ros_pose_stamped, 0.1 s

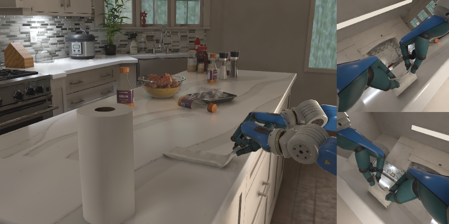R 423 -28 59, 55 39 -74, 73 21 65, 0, tips 15 37 126, 17 52 126, 6 44 67. L 422 38 59, 55 -35 -76, -73 24 -64, 0, tips 15 -40 125, 16 -54 126, 7 -44 67. Base. Camera 246 941 402, 38 -89 -25, -92 -40 1
right_pose: {position: {x: 0.4229, y: -0.0276, z: 0.0588}, orientation: {x: 0.528, y: 0.769, z: 0.339, w: 0.122}}
right_gripper: {position: 0.0000}
right_thumb: {thumb_x: 0.0154, thumb_y: 0.0371, thumb_z: 0.1256}
right_index: {index_x: 0.0166, index_y: 0.0516, index_z: 0.1256}
right_middle: {middle_x: 0.0063, middle_y: 0.0436, middle_z: 0.0665}
left_pose: {position: {x: 0.4219, y: 0.0377, z: 0.0586}, orientation: {x: -0.525, y: 0.777, z: -0.319, w: 0.135}}
left_gripper: {position: 0.0000}
left_thumb: {thumb_x: 0.0150, thumb_y: -0.0399, thumb_z: 0.1252}
left_index: {index_x: 0.0161, index_y: -0.0544, index_z: 0.1264}
left_middle: {middle_x: 0.0065, middle_y: -0.0437, middle_z: 0.0668}
base: {forward: 0.0000, left: 0.0000, turn_left: 0.000}

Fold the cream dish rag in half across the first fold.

right_pose: {position: {x: 0.4454, y: -0.0297, z: 0.0783}, orientation: {x: 0.555, y: 0.776, z: 0.294, w: 0.056}}
right_gripper: {position: 0.0002}
right_thumb: {thumb_x: 0.0158, thumb_y: 0.0472, thumb_z: 0.1227}
right_index: {index_x: 0.0180, index_y: 0.0441, index_z: 0.1234}
right_middle: {middle_x: 0.0063, middle_y: 0.0437, middle_z: 0.0664}
left_pose: {position: {x: 0.4454, y: 0.0361, z: 0.0782}, orientation: {x: -0.549, y: 0.788, z: -0.270, w: 0.074}}
left_thumb: {thumb_x: 0.0151, thumb_y: -0.0474, thumb_z: 0.1230}
left_index: {index_x: 0.0171, index_y: -0.0458, index_z: 0.1242}
left_middle: {middle_x: 0.0065, middle_y: -0.0437, middle_z: 0.0679}
base: {forward: 0.0000, left: 0.0001, turn_left: 0.000}
